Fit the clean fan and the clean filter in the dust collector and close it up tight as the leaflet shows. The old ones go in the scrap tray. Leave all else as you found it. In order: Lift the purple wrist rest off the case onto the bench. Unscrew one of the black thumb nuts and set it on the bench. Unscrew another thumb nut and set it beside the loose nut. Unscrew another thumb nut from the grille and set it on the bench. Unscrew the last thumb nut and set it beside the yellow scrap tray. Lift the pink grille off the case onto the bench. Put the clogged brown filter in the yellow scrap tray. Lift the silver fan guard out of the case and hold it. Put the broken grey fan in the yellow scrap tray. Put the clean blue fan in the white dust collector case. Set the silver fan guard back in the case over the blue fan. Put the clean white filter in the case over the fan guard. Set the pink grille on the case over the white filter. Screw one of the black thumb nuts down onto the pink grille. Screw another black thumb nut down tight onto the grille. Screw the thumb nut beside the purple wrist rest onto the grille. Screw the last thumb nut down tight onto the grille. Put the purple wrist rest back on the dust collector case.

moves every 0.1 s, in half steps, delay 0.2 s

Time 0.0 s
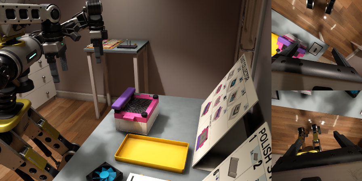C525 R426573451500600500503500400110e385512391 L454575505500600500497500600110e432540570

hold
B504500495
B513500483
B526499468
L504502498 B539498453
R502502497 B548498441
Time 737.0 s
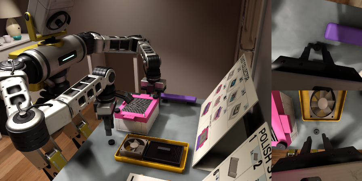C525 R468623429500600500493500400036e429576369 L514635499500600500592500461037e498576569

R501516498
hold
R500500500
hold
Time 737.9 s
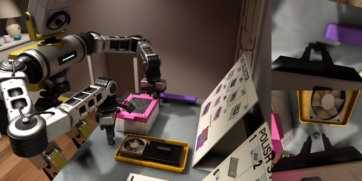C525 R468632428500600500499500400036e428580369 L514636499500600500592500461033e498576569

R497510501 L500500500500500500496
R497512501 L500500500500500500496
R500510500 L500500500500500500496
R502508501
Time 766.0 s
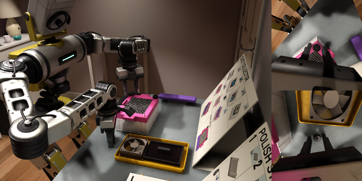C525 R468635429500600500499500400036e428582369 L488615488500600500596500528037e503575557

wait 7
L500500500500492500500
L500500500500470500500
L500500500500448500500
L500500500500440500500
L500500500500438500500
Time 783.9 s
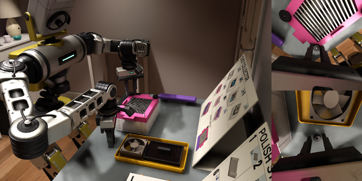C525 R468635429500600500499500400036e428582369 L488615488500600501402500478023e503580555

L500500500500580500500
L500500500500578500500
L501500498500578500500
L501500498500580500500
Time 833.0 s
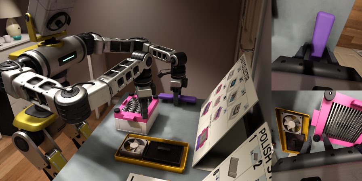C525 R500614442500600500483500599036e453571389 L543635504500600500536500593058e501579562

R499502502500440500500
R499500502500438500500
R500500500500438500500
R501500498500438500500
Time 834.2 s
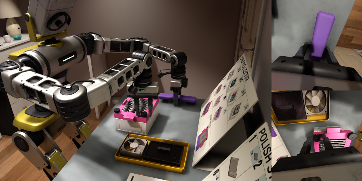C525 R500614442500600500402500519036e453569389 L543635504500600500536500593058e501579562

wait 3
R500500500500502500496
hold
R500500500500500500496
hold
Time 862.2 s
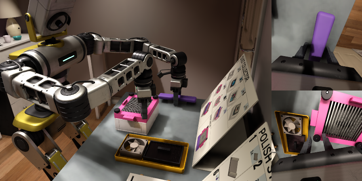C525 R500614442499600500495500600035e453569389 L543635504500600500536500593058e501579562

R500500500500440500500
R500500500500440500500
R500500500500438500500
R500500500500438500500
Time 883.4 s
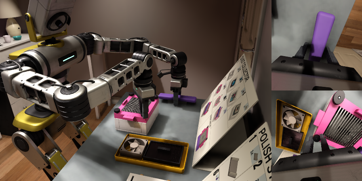C525 R500615442499600500473500596023e453569389 L543635504500600500536500593058e501579562

R500500500500510500505
R500500500500508500500
R500500500500508500500
R500500500500508500500
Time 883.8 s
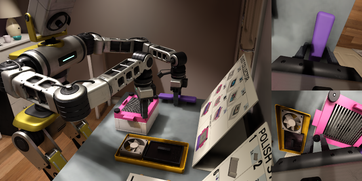C525 R500615442499600500482500598022e453569389 L543635504500600500536500593058e501579562

R500500500500508500500
R500500500500506500500
R500500500500506500500
R500500500500510500500
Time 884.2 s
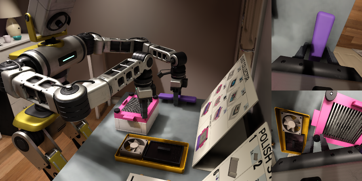C525 R500615442499600500488500599022e453569389 L543635504500600500536500593058e501579562

R500500500500516500500
R500500500500520500500
R500500500500500500500
hold
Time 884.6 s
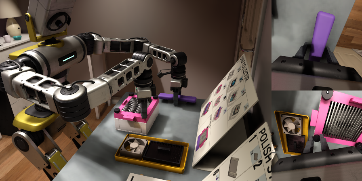C525 R500615442499600500496500600022e453569389 L543635504500600500536500593058e501579562

hold
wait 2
R500500500500498500514
hold
hold
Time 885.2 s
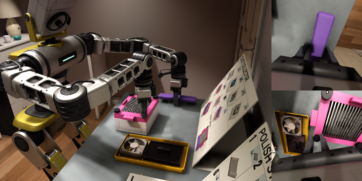C525 R500615442499600500495500600022e453569389 L543635504500600500536500593058e501579562

hold
hold
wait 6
R500488500
R500476500
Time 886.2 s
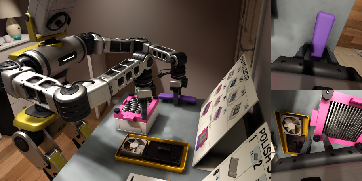C525 R500615442499600500494500600036e453569389 L543635504500600500536500593058e501579562

R498464499
R496458495499500497504 L500500500500500500493
R487454483499498497500e486460480 Le500500500
R475458467500496500516
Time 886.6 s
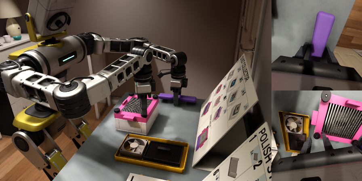C525 R500610442499600500494500600036e453567389 L543635504500600500536500593058e501579562

R465464452500496500500 L500500500500500500493
R458470444500496500517e454480451
R454472439500496500500e445468448 L500500500500500500493
R453472441499496502516
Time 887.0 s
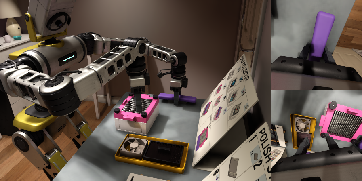C525 R494600434501600500492500600070e448561383 L543635504500600500536500593044e501579562

R454474444501496503500e444482457 L500498500500500500493
R456476443502496501516
R456476443500496500500
R454478447499496502505e443488467
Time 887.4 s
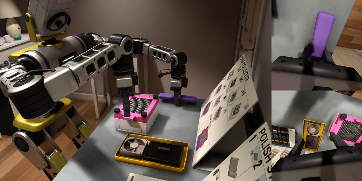C525 R484594421500600500489500599102e435555372 L543635504500600500536500593037e501579562

R462480453499496502500 L500500500
R470482460
R477488471500498500500
R483492481
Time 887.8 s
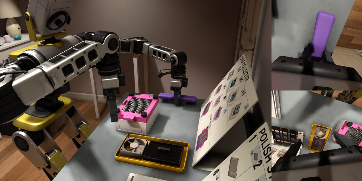C525 R476590411500600500486500599110e423553365 L543635504500600500536500593037e501578562

R492494491
hold
R500500500
hold
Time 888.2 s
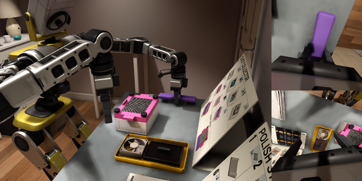C525 R472588407500600500485500599110e418553363 L543635504500600500536500593037e501578562

L500498500
L500488500
L500476500
L500462500
L499448502
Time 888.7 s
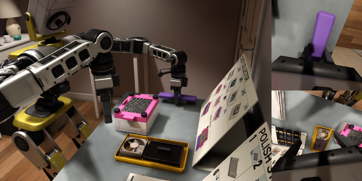C525 R472588407500600500485500599110e418553363 L543633504500600500536500593037e501578562

L498434503
L498428503
L498426499
L496428495500498500500
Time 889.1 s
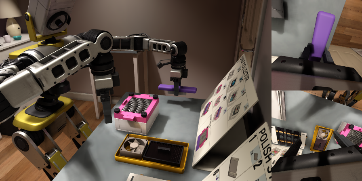C525 R472588407500600500485500599110e418553363 L543621504500600500536500593037e501574563

L487444490500490500500
L476462486500482500500
L465480480500474500500
L457492475500470500500
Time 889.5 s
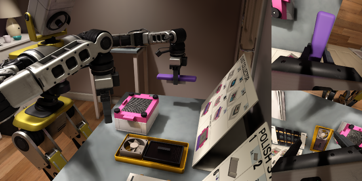C525 R472588407500600500485500599110e418553363 L541608503500600500531500595037e502568562

L453500473500468500500
L454500472500466500500
L454498472499466502500e503494495
Re499496502 L454498472499466502500e504484493
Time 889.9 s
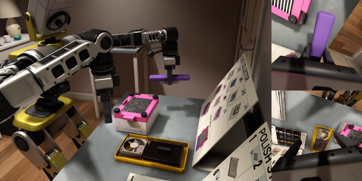C525 R472588407500600500485500599110e418553363 L531606498501600500509500600037e502568562

L454498476500466500500
L454496481500466500500
L452500480499466502500
L452502475499466502500
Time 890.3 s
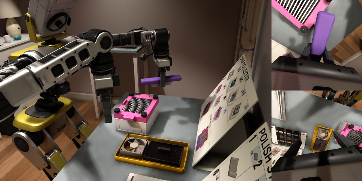C525 R472588407500600500485500599110e418553363 L521606492501600500483500599037e503566560

L453500473500466500500
L455498474500466500500
L455498474499466502500
L455500474499466502500
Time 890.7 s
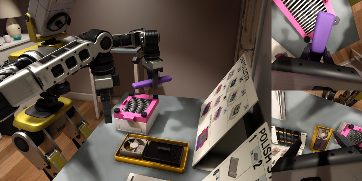C525 R472588407500600500485500599110e418553363 L511606487500600500458500591037e504567558

L455502474500466500500
L456502477500466500500
L457502475500466500500
L457500475500466500500
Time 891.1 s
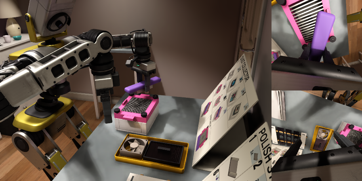C525 R472588407500600500485500599110e418553363 L501606481500600500437500577037e505567553

L455500474499466502500e505490471
L456498473499466502500e506480469
L456498473500466500500e504470465
L458500474500468500500
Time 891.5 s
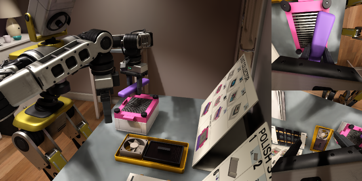C525 R472588407500600500485500599110e418553363 L491606476500600499419500558037e507566546

L465504480500474500500
L475512488499482502500
L487522495499490502500
L496524500
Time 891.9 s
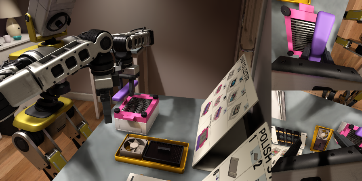C525 R472588407500600500485500599110e418553363 L483607471500600500408500540037e507562539

L499514502
L500504500
hold
hold
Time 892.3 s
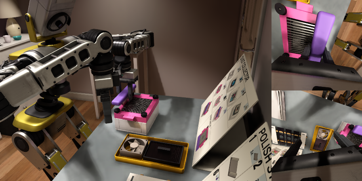C525 R472588407500600500485500599110e418553363 L481610471500600499407500537037e507564538

L500500500
hold
L498500499501500498500
L498502499
L498502499
L497504498502500501500
hold
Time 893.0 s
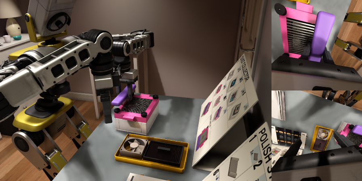C525 R472588407500600500485500599110e418553363 L481611471500600500407500537037e507564537

L498502499
L500502500
L499502502
L499502502
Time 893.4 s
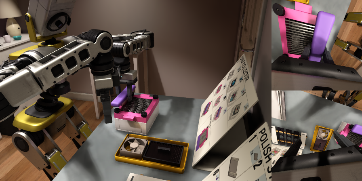C525 R472588407500600500485500599110e418553363 L481611470500600501407500537037e507564537

hold
hold
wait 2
L500502500500498500500
hold
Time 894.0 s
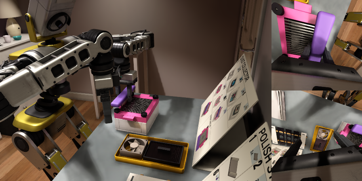C525 R472588407500600500485500599110e418553363 L481612471500600501407500537037e507564537

L502504501
hold
L500502500
L501502498
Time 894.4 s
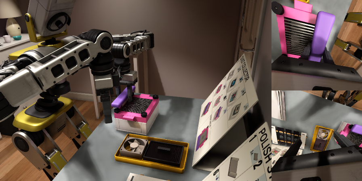C525 R472588407500600500485500599110e418553363 L481613471500600501407500536037e507565537

hold
L501504498
L501504498
L501504498
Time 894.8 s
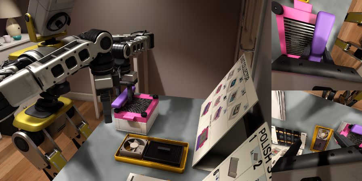C525 R472588407500600500485500599110e418553363 L481613471500600501407499536037e507565537

L501504498
L501504498
hold
L501502498
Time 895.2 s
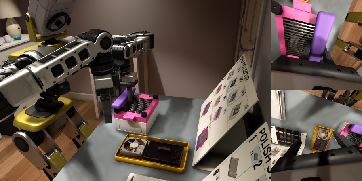C525 R472588407500600500485500599110e418553363 L481614471500600501407499536037e507565537

L499504497
hold
hold
L501500498
hold
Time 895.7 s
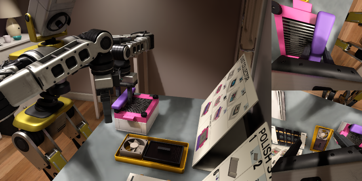C525 R472588407500600500485500599110e418553363 L481614471500600501407500536037e507566537

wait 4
L501502498
L501508498
L501512498
L501514498
L501516498
hold
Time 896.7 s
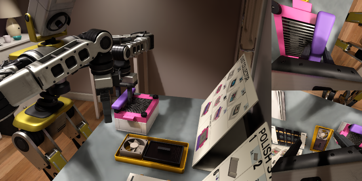C525 R472588407500600500485500599110e418553363 L481615471500600500407500536037e507566537

L501518498
hold
hold
hold
hold
hold
hold
L501516498
hold
L501518498
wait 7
L501508498
L501514498
L499516497
hold
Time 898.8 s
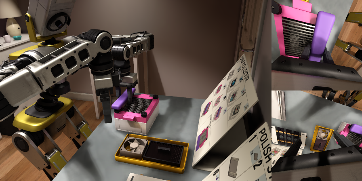C525 R472588407500600500485500599110e418553363 L481615471500600500407500536037e507566537

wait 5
L499512497
hold
L501510498
hold
L499508497
hold
L501506498
hold
L501504498
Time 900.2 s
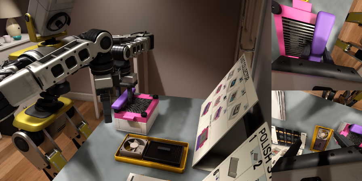C525 R472588407500600500485500599110e418553363 L481615471500600500407500536037e507566537

hold
hold
hold
hold
hold
hold
L501502498
L501500498
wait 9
L500498500
hold
L500496500
hold
hold
hold
hold
hold
hold
hold
hold
L500498500
L500500500501500498525
hold
hold
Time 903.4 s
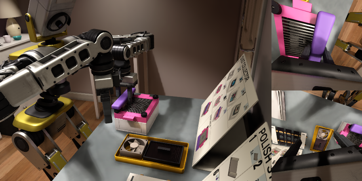C525 R472588407500600500485500599110e418553363 L481615471500600500407500536037e507566537

hold
hold
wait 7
L500490500
L498478499
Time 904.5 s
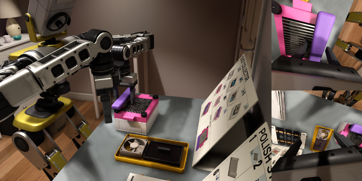C525 R472588407500600500485500599110e418553363 L481615471501600501407500536062e507566537

L497462501
L499450502
L499438502
L501434503e496450502
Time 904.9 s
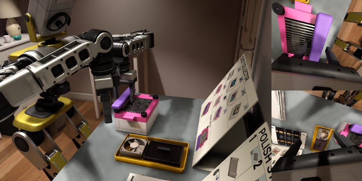C525 R472588407500600500485500599110e418553363 L480610471501600501407500536062e507564537

L508440514e494444519
L519452527500500500508
L526470543
L532482553501500503511
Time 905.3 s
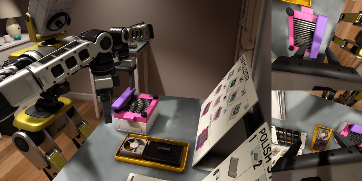C525 R472588406500600500485500599110e418553363 L481596472501600501407501536062e507554538

L534488558e487496571
L534490561500500500508e478482575
L535490564
L536492566500500500508
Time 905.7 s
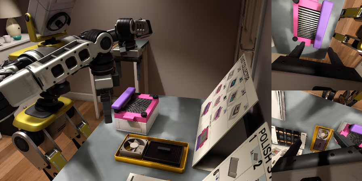C525 R472588407500600500485500599110e418553363 L488591483500600501407499536078e505552551

L536496566
L537498565502498501508
L538498563
L538496563500500500508
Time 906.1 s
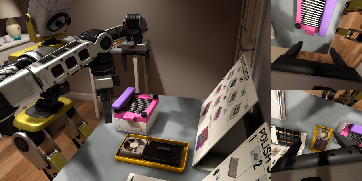C525 R472588407500600500485500599110e418553363 L496590497500600500407500536094e499553567

L538492563e466504552
L538488563
L533488555
L525494544
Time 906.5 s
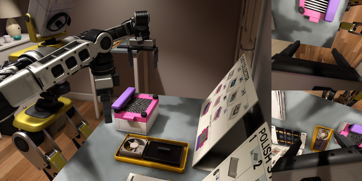C525 R472588407500600500485500599110e418553363 L503589509499600500407499536110e493555579

L521496532
L514494524
L507496511
L502498504
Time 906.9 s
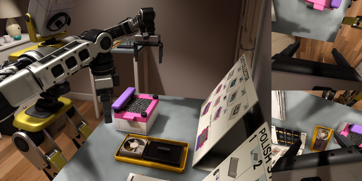C525 R472588407500600500485500599110e418553363 L510587521499600500407500536110e488556585

hold
hold
hold
hold
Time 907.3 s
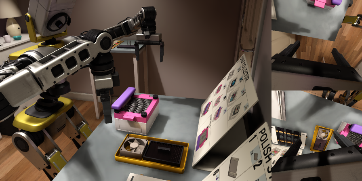C525 R472588407500600500485500599110e418553363 L511586523500600500407500536110e487556586

hold
hold
hold
hold
